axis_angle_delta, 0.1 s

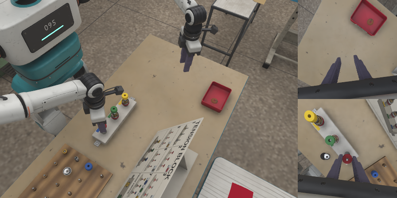R 417 -91 77, 0 0 -100, 75 -67 0, 33. L 534 338 130, 0 0 -100, 73 -68 0, 44. Base. Camera 801 -361 915, -30 48 -83, 82 58 3

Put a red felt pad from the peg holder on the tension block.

right position: 0.0 0.0 -1.2; rotation: -0.72 0.57 -0.39 0.1; gripper: 2.7
left position: 0.1 0.0 0.0
base: 0.0 0.0 0.0
